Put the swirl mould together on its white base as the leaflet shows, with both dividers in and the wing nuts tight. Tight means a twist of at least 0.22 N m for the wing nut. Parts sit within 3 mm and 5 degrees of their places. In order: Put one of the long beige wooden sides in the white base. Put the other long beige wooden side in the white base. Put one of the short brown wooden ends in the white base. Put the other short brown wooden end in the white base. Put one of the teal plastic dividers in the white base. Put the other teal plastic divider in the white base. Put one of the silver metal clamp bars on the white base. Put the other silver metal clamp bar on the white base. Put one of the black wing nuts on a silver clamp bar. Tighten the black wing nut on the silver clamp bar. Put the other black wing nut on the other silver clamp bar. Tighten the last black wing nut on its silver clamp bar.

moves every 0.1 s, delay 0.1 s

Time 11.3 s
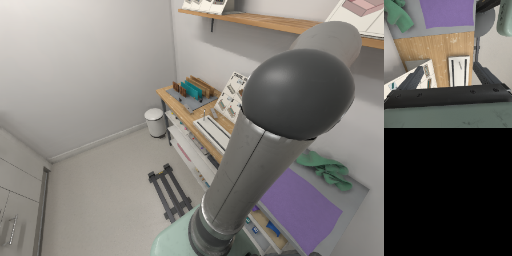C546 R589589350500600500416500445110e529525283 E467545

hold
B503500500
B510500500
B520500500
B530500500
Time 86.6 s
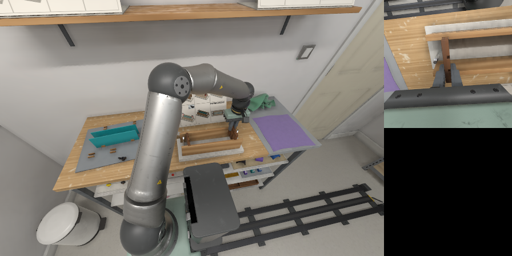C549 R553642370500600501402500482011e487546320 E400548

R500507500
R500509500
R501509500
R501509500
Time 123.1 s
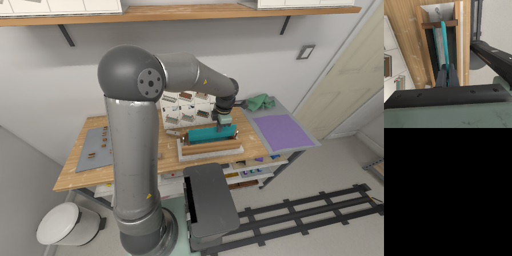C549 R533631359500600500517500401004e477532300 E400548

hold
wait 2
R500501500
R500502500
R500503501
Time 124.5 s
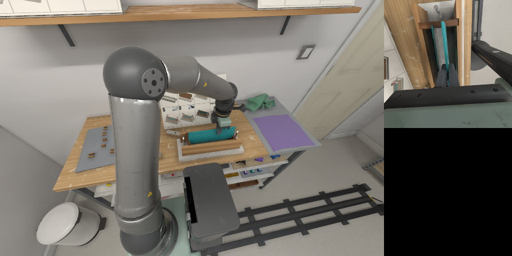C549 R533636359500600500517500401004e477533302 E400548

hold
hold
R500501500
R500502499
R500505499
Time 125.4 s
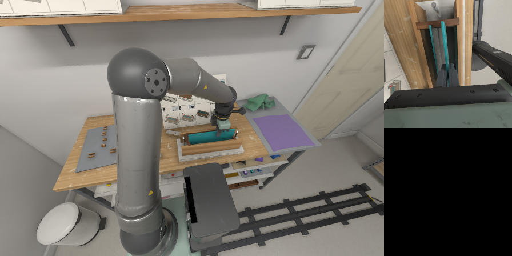C549 R533640359500600500517500401004e478534304 E400548

R500509500
R500509500
R500509500
R500510500
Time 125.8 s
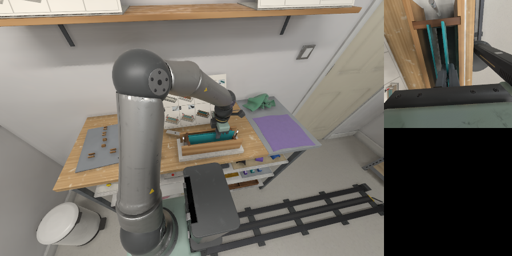C549 R533644359500600500517500401004e478535306 E400548

R500510500
R501508501
R501507501
R500505500
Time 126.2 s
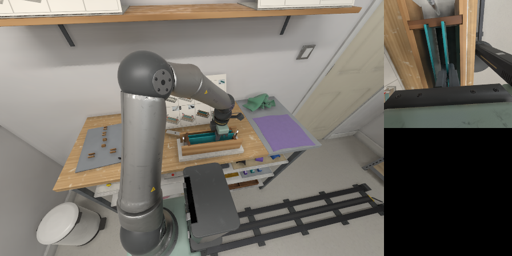C549 R533648359499600500516500401004e479536308 E400548

R500503500
hold
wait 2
R500501500
hold
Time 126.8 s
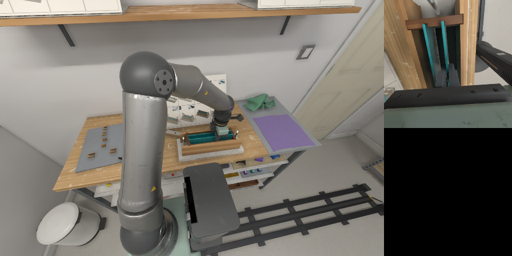C549 R533649359499600500516500401004e479537309 E400548

R500501500
R499502501
R499503501
R499503500
hold
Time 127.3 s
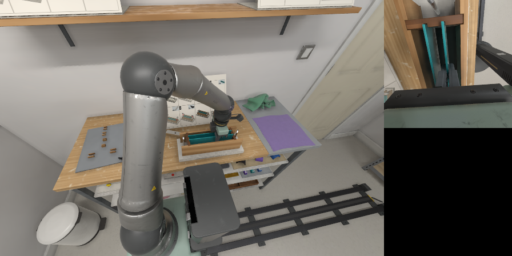C549 R533650359499600500517500401004e480537309 E400548

hold
R499502500
R499500500500500500514
hold
R499500500
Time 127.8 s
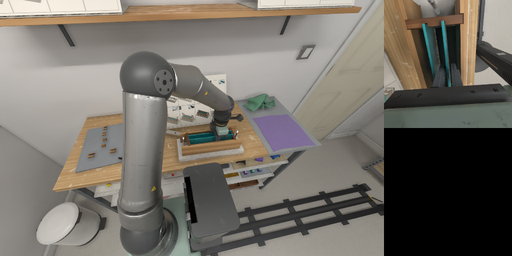C549 R533650359499600500516500401012e479537309 E400548

hold
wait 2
R500497500
R500493501
R500487501
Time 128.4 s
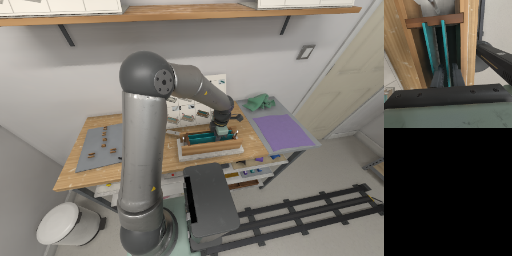C549 R532649359499600500516500401018e479537308 E400548

R500482500
R500477500
R498473501500501500503
R489473505500502500500
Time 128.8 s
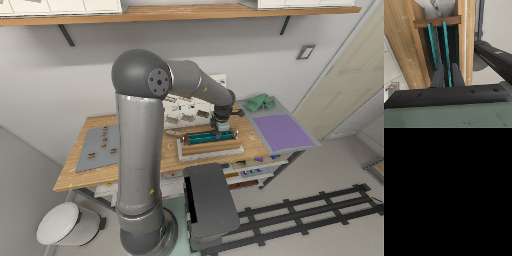C549 R532641359499600500517500401018e478534305 E400548

R478475510500504500503
R469485513500506500500
R464496514500507500503
R461501515499507500500
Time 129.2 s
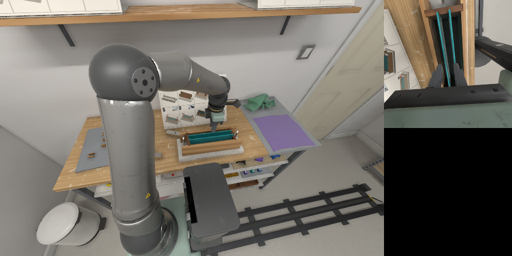C549 R523631363500600501510501401024e473531299 E400548

R460501516500508500504
R461501516500508500500
R461501517500507500504
R461502518500507500500
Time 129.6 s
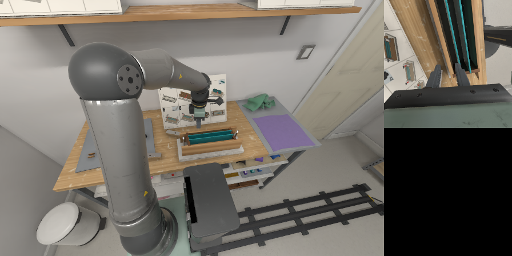C549 R506631369500600500498500400031e467531299 E400548

R461501518500508501504
R461499517500508501500
R461501516500507500503
R464508514500506500500
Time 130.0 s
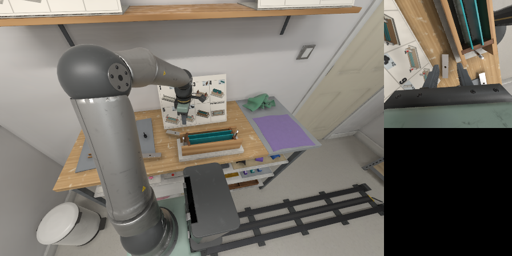C549 R491632376500600500488500401039e461532301 E400548

R469518512500506500500
R480529509
R491537505
R498541501500501501500
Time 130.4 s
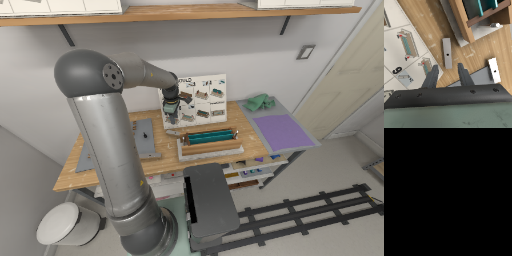C549 R475639382500600500479500402042e455536306 E400548

R500541500
R500537500501500500500
R500532500
R500526500
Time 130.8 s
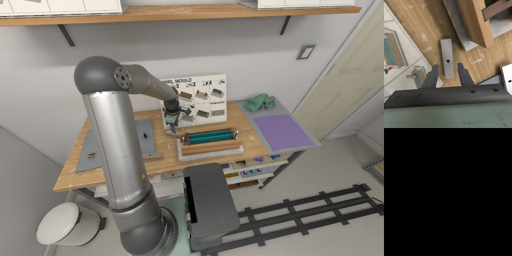C549 R474657382500600500478500403042e454542315 E400548

R501521501
R500514500
R499509500
hold
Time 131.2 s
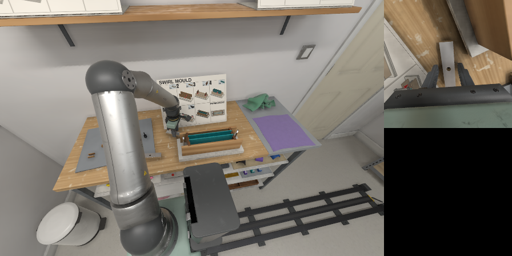C549 R474667383500600500478500402042e453546320 E400548

hold
hold
hold
R499500500500500500492
R498500499500500500460
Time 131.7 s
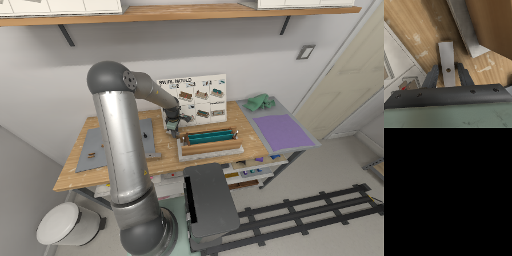C549 R474668383500600500478500402042e453546321 E400548

R499500499500500500466
R500500500
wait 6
R500499500
R499498500
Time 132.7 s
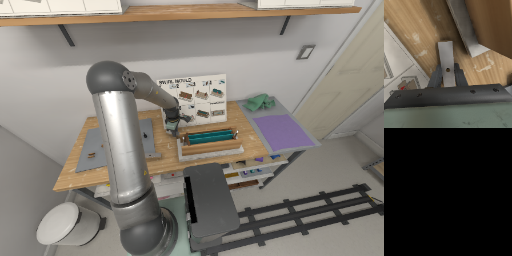C549 R474668382500600500478500402025e453546321 E400548

R499497500
R500496500
R500495500
R500494500
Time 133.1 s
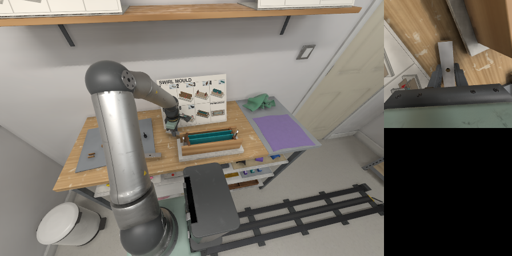C549 R474667382500600500478500402025e453545320 E400548

R500494500
R501494500
R500495500
R500496500
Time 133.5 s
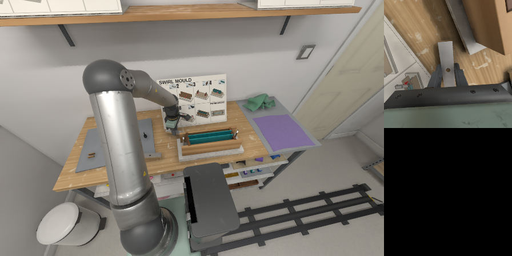C549 R474664382500600500478500402025e453544319 E400548

R500497500
hold
hold
hold
